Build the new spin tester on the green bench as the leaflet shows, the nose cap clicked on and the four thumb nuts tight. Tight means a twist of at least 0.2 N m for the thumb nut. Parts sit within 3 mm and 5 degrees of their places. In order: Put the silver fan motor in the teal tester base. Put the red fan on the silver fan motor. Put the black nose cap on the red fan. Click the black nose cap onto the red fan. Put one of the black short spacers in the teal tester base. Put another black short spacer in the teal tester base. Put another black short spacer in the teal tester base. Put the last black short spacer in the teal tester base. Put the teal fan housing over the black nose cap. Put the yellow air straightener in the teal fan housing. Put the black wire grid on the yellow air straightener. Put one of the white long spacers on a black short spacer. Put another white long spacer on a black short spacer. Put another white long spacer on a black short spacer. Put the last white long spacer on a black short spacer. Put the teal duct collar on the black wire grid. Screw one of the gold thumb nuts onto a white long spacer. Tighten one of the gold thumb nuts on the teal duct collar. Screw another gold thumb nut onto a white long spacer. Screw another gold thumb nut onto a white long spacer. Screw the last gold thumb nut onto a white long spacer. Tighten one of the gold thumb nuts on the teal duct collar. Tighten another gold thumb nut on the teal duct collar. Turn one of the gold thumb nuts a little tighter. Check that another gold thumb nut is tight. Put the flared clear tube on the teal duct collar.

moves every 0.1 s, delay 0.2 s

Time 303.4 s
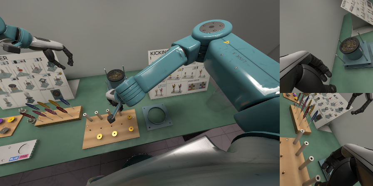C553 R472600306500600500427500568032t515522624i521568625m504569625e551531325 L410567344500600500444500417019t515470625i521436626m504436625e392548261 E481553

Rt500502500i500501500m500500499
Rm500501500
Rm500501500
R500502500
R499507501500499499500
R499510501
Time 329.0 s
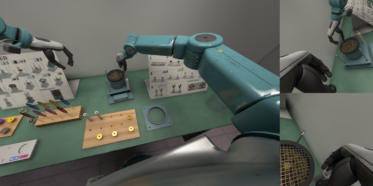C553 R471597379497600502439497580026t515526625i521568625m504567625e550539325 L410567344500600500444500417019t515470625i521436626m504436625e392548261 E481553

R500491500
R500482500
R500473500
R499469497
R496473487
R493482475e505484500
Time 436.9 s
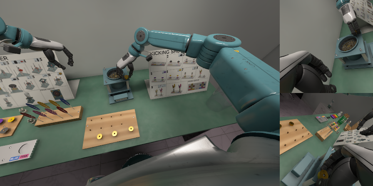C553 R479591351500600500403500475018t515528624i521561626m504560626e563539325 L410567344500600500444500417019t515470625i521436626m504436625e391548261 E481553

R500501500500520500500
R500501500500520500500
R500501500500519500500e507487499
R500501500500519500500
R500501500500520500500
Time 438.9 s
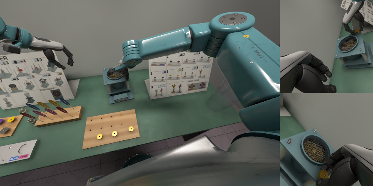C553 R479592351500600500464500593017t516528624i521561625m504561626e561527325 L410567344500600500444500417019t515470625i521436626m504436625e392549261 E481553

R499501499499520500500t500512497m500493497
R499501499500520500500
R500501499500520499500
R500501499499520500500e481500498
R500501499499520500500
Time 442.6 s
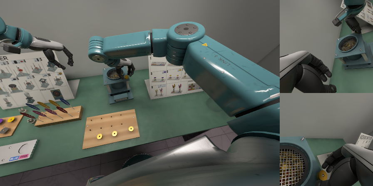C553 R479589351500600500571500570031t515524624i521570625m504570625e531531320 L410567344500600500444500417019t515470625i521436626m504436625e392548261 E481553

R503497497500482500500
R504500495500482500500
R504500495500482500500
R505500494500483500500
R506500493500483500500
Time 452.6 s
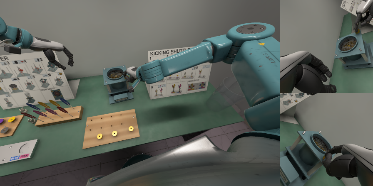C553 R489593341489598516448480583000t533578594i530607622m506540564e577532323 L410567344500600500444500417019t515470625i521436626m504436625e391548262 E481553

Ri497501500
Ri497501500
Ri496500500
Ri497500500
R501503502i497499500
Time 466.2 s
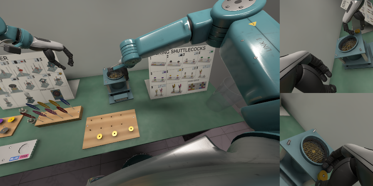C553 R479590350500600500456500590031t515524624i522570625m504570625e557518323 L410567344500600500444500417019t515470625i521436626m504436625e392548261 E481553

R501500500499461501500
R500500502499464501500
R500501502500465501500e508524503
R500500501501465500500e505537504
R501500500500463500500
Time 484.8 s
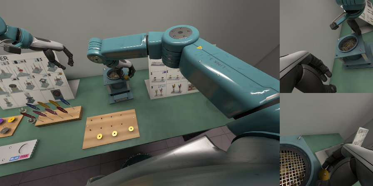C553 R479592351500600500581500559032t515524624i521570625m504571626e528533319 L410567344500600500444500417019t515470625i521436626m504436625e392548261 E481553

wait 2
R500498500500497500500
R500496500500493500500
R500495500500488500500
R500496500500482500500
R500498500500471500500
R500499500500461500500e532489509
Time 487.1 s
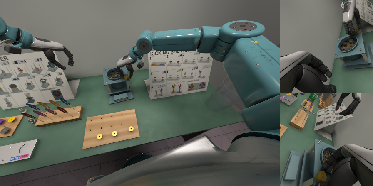C553 R479590351500600500402500519031t515524624i521570625m504570625e570532324 L410568344500600500444500417019t515470625i521436626m504436625e391548261 E481553

R500500500500454500500
R500500500500458500500
R501501500501467500500
R501502500501477500500
R501502501501484499500
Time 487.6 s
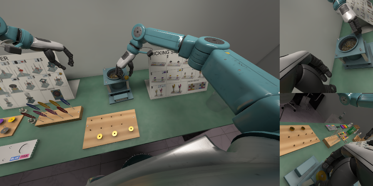C553 R479590351499600500417499445031t515524624i521570625m504570625e554541325 L410568344500600500444500417019t515470625i521436626m504436625e392548261 E481553

R500503501500488499500
R500502500500491499500
R500502500501495499500
R500501501501498500500
hold
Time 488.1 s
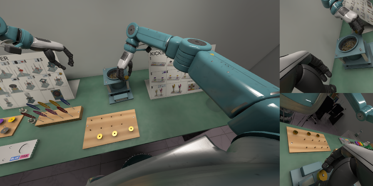C553 R480591351499600499437499422031t515524624i521570625m504570625e542542323 L410568344500600500444500417019t515470625i521436626m504436625e392548261 E481553

hold
Rt500501500i500499500m500499500
Rt500505500i500495500m500495500
hold
Rt500504500i500495500m500495500
Rt500499500i500495500m500495500
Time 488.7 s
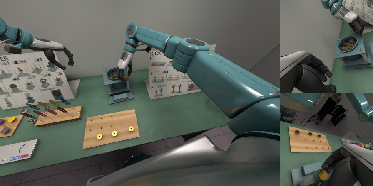C553 R479592351499600500438500421026t515526624i521567625m504567625e541542323 L410568344500600500444500417019t515470625i521436626m504436625e392548261 E481553

Ri500495500m500495500
Ri500499500m500495500
Rt501505499i500497499m500499499
Rt501511498i500493498m500498498
Rt501514497i500491497m500497498
Rt501510497i499492497
Rt501510497i499491497m500495498
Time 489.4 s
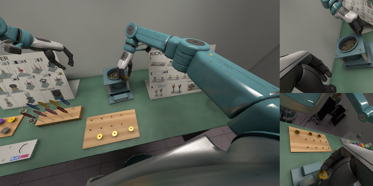C553 R479592351499600500438500421019t515528624i521562626m504562625e541542323 L410568344500600500444500417019t515470625i521436626m504436625e392548261 E481553

R500500500500501500500
R500500500500504500500t500510498i500492498
R500500500500509500500m500496499
R500501500500514500500e521499504
R500501501500519500500
R500501501500524500500t502513497i499492497m500495498
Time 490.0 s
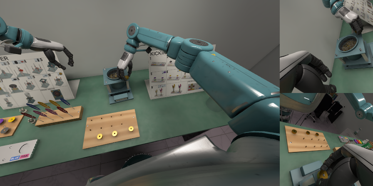C553 R479592351500600500431500427018t514528624i522561625m504562625e544542324 L410568344500600500444500417019t515470625i521436626m504436625e392548261 E481553

R500501500500528500500t502514496i499490497m501494498
R500501500500529500500t502515496
R499501500500529501500e529493500
R500501500500529501500
R500501500500529500500
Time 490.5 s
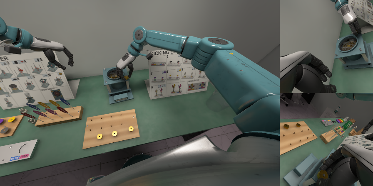C553 R479592351500600501406501466018t514529624i522561625m504562625e559541325 L410568344500600500444500417019t515470625i521436626m504436625e392548261 E481553

R500501500499529500500
R500501500499530501500
R499501500500530501500
R499501500500529500500
R499501500499529500500t504515496e498485500
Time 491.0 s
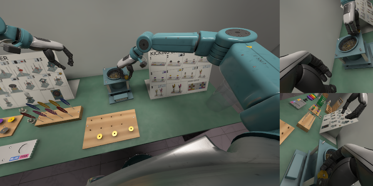C553 R479591351500600500402500519017t514529624i522560625m505562626e570535324 L410567344500600500444500417019t515470625i521436626m504436625e392548261 E481553

R499501500499530500500
R499500500500530500500
R499500500500530500500
R499501500500530500500
R499501500500530500500
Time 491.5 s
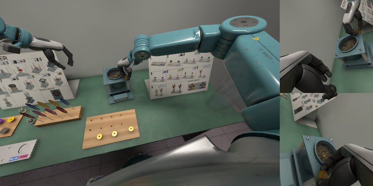C553 R479591351500600501425500566017t515529624i522560625m505562625e569528324 L410567344500600500444500417019t515470625i521436626m504436625e391548261 E481553

R499500500500529500500
R499500500499529500500e477498501
R499500500499530500500
R499500500500530500500
R499501500500530500500
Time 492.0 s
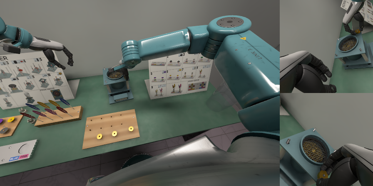C553 R479591351500600500469500595017t515529624i522560625m505561625e560529325 L410567344500600500444500417019t515470625i521436626m504436625e391548261 E481553

R499500500500530500500e472501498
R499500500499530500500
R499500500499529499500
R499501500499529499500
R499500500500530500500
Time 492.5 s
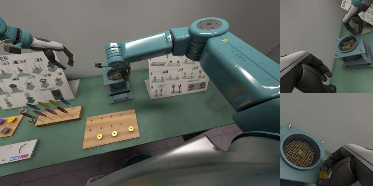C553 R479592352499600500522500598017t515529624i522560625m505561625e547530324 L410567344500600500444500417019t515470625i521436626m504436625e392548261 E481553

R499500499500530500500e473504494
R499500500499529500500
R499501500499525500500
R498501499499520500500
R498501499499515500500e485501494
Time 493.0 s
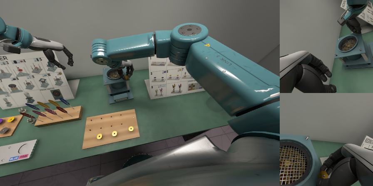C553 R479591351500600500568500574017t514529624i522560625m505562626e534532321 L410567344500600500444500417019t515470625i521436626m504436625e392548261 E481553

R498502499499510500500
hold
Rt505516495
hold
hold
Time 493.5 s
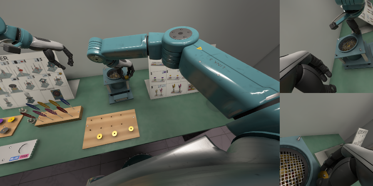C553 R479591352500600501581499559017t514529624i522560625m505562626e528533319 L410567344500600500444500417019t515470625i521436626m504436625e391548261 E481553

Rt503510497i499494498m500496498
Rt500502500i500498500m500499500
Rt499499500i500501500m500501500
Rt499499500i500501500m500501500
Rt500498500i500502500m500502500
Rt500497500i500502500m500502500
Rt500495500i500508499m500506499
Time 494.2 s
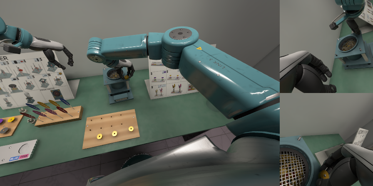C553 R479592351500600500581500559020t514528624i522562626m504564626e528533319 L410567344500600500444500417019t515470625i521436626m504436625e392548261 E481553

R500500499500501500500t500497500i500508499m500506499
Rm500504500
R500500500500500500500t501500500i499501500m500501500
hold
Rm500499500
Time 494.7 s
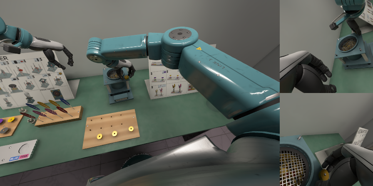C553 R479592351500600500581500559032t515524624i521571625m504571625e528534319 L410567344500600500444500417019t515470625i521436626m504436625e392548261 E481553

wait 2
R500498500500497500500
R500496500500494500500
R500495500500488500500
R500495500500482500500e515490505
R500497500500471500500
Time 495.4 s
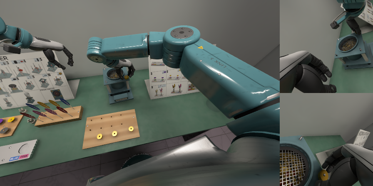C553 R479591351500600500577500564031t515524624i521570625m504570625e529533319 L410567344500600500444500417019t515470625i521436626m504436625e392548261 E481553

R500499500500461500500
R500500500500456500500e538490509
R500500499500455500500
R500500499499455500500
R501500499499456500500e541496502
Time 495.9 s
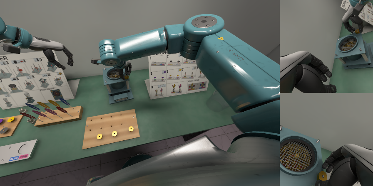C553 R479590351500600500532499595031t515524624i521570625m504570625e542528323 L410567344500600500444500417019t515470625i521436626m504436625e391548261 E481553

R501500499500456501500
R501500499500455501500
R501501500499455500500e532502498
R501500501499456500500
R500499500499458500500
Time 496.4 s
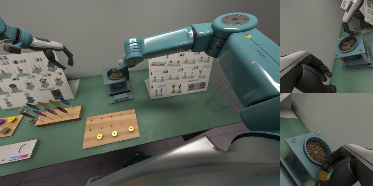C553 R479590351501600501445500584031t515524624i521570625m504570625e563527325 L410567344500600500444500417019t515470625i521436626m504436625e391548261 E481553

R500499500499461501500
R501500501500463501500
R501501501500463501500
R500500501500461500500e491525502
R500500500500458500500
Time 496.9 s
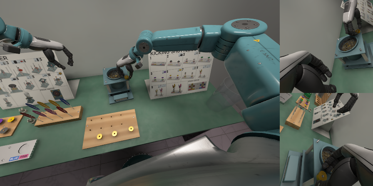C553 R479590350500600500403500526031t515524624i521570625m504570625e571530324 L410567344500600500444500417019t515470625i521436626m504436625e391548261 E481553

R501501500500456500500
R501501500500455500500
R500501500500457500500
R500501500501467500500
R500502500501477499500
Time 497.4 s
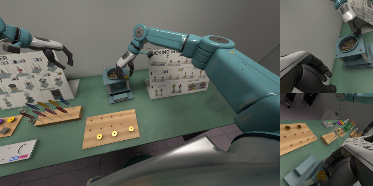C553 R480590351500600500413500451031t515524624i521570625m504570625e559540325 L410567344500600500444500417019t515470625i521436626m504436625e391548261 E481553

R501502500501484499500
R500502501500488499500
R500502501500491499500
R500502500501494500500
R501501500501498500500
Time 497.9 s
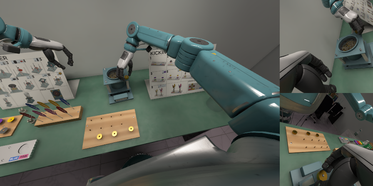C553 R480590351500600500436499423031t515524624i521570625m504570625e544541324 L410567344500600500444500417019t515470625i521436626m504436625e391548261 E481553

hold
hold
hold
Rt500503500i500498500m500496500
Rt500504500i500497500m500495500
Rt500504500i500497500m500495500
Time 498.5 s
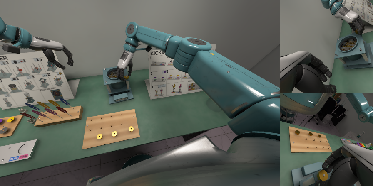C553 R480591351500600500438500421031t515524624i521570625m504570625e542541323 L410567344500600500444500417019t515470625i521436626m504436625e392548261 E481553

Rt500504500i500497500m500495500
Rt500499500i500497500m500495500
Ri500497501m500495500
Ri500497501m500500499
Ri500495500
Ri500493499
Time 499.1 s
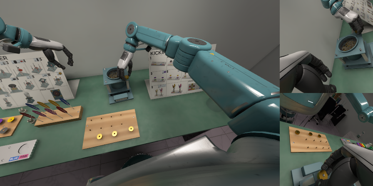C553 R480591351500600500438500421022t515526624i521564626m504562626e542541323 L410567344500600500444500417019t515470625i521436626m504436625e392548261 E481553

Rt500504500i500496499m500498500
Rt501510498i500493497m500496499
Rt501515496i500490496m500494498
R500501501500503500500t501515496i500489496e502497500
R500501501500507500500t501515496i499488496m500494498
R500501500500511500500
R500501501500516500500
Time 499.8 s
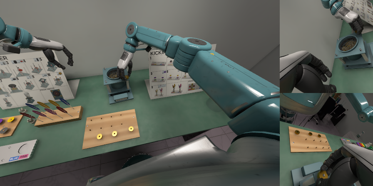C553 R480591351500600500437500422018t516528624i522561625m504561625e542541323 L410567344500600500444500417019t515470625i521436626m504436625e392548261 E481553

R499501501500522500500
R500501501500526500500
R500500501500529501500e533497501
R499501501500530501500
R500501501500530501500
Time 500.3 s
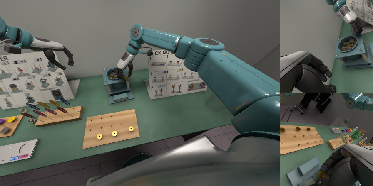C553 R479592351500600500416501446017t515528624i521560625m504561625e554542325 L410567344500600500444500417019t515470625i521436626m504436625e391548262 E481553

R500501501500530500500
R499501501500530500500e519487499
R500500501500529501500
R500500501500529501500
R500500501500529500500
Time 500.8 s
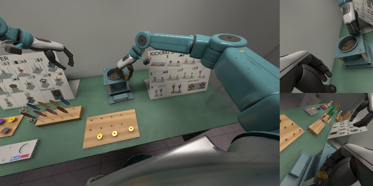C553 R479592351501600501400501497017t515528624i521560625m504561625e568538325 L410568344500600500444500417019t515470625i521436626m504436625e392549262 E481553

R500500501500530500500i499491497
R500501501500530500500
R500501501500530500500e494491501
R500500501500529500500
R500500500499529500500
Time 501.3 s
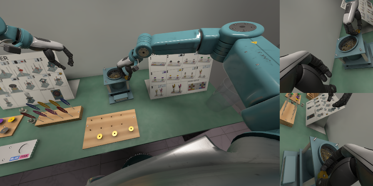C553 R479591351500600501413500549017t515528624i521560625m504561625e570531324 L410567344500600500444500417019t515470625i521436626m504436625e392548261 E481553

R500500500500530501500
R500500500500530501500
R500500501500530500500e479498501
R500500501500529500500
R500500500500529500500
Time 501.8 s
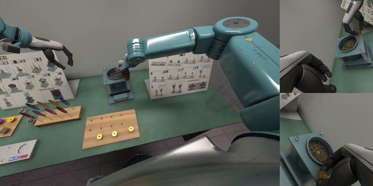C553 R479591351500600500450500586017t515529624i521560625m504561625e564529325 L410567344500600500444500417019t515470625i521436626m504436625e392548261 E481553

R500500500500529500500
R500500500500529500500e473500499
R500500500500529500500
R500500500500529500500
R500500500499529500500
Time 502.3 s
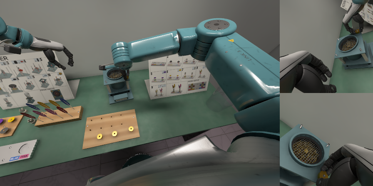C553 R479591351500600500501500600017t515529624i521560625m504561625e551530325 L410567344500600500444500417019t515470625i521436626m504436625e392548261 E481553

R499500500500529500500e472503495
R499500499500529499500
R499500499500529499500
R500501499500526500500
R500501499500522500500e481501493
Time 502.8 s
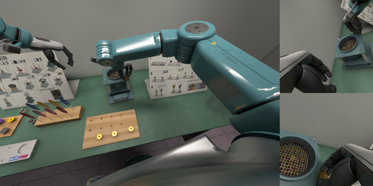C553 R479591351500600500552500585017t515529624i521560625m504561625e537531322 L410567344500600500444500417019t515470625i521436626m504436625e391548261 E481553

R499501499500517500500
R499501499500512500500m501493497e488497495
R499501499499506501500
R498501499499502501500
hold
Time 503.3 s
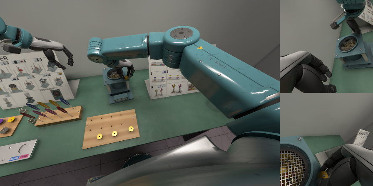C553 R479591351501600500580499560017t515529624i521560625m504562625e528533319 L410567344500600500444500417019t515470625i521436626m504436625e392548261 E481553

R498501498500499500500
hold
hold
Rt501509498i500494498m500495498
Rt500502500i500499500m500499500
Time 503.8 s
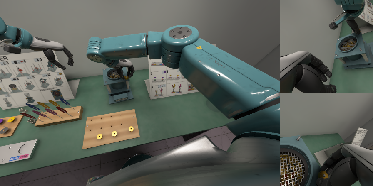C553 R479591351500600500581499558017t515529624i521561625m504562625e527533319 L410567344500600500444500417019t515470625i521436626m504436625e391548261 E481553

Rt500499500i500501500m500501500
Rt500498500i500501500m500501500
Rt500498500i500501500m500501500
Rt500497500i499502500m500502500
Rt500497500i499503500m500503500
R500501500t500498500i499503499m500503499
Ri500502499
hold
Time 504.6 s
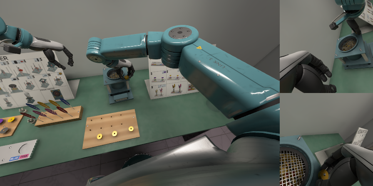C553 R479592351500600500581500559025t515526624i520566626m504566626e527533319 L410567344500600500444500417019t515470625i521436626m504436625e392548261 E481553

Ri501502500m500501500
hold
hold
R500500501500497500500
R500499501500494500500
R500499500500488500500
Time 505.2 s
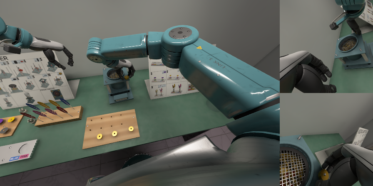C553 R479592351500600500581500559029t515525624i521569625m504569625e528533319 L410567344500600500444500417019t515470625i521436626m504436625e392548261 E481553

R500499500500483500500
R500500500500477500500
R500500500500473500500e522490506
R500500499500471500500
R500500499500471500500
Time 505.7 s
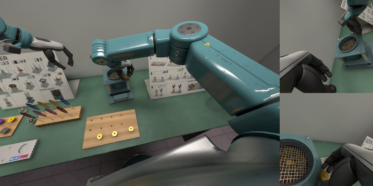C553 R479592351500600500559500581029t515525624i521569625m504569625e533531321 L410567344500600500444500417019t515470625i521436626m504436625e392548261 E481553

R500501499500471500500
R500500499500472500500
R500500499499475500500
R500500500499480501500e518496502
R500501501500485501500
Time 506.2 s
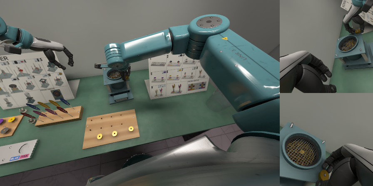C553 R479592351501600501511499599029t515525624i521569625m504569625e546528324 L410568344500600500444500417019t515470625i521436626m504436625e392548261 E481553

R500501500500489500500
R500500499500494500500
R500500500
hold
hold
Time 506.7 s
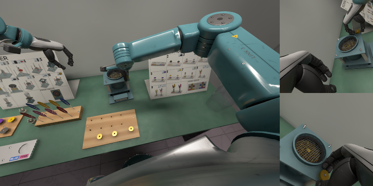C553 R479592351500600500489500599029t515525624i521569625m504569625e553527325 L410567344500600500444500417019t515470625i521436626m504436625e392548261 E481553

hold
Rt500505500i500496500m500496500
hold
Ri500496500m500496500
Rt500499500i500496500m500496500
Ri500496500m500498500
Ri500496500m500501500
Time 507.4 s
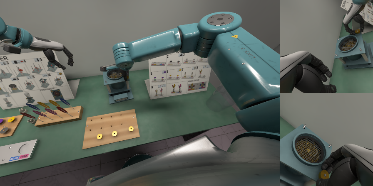C553 R479592351500600500490500599022t515528624i521565625m504565625e553527325 L410567344500600500444500417019t515470625i521436626m504436625e392548261 E481553

Rt501508498i500497499m500498499
Rt502522493i499489495m500493497
Rt504532488i499481492m500489496
hold
Rt502529488i499482493m501488496
R502500501500501500500t500529487i498483493m502486494
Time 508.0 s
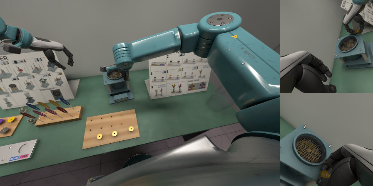C553 R478592351500600500489500599013t518533623i522559624m503564625e553527325 L410567344500600500444500417019t515470625i521436626m504436625e392548261 E481553

R502500501500507500500t499528487
R502500501500513500500i498484493
R503500501500516499500m501485493
R503500501500516499500
R503500501500516500500
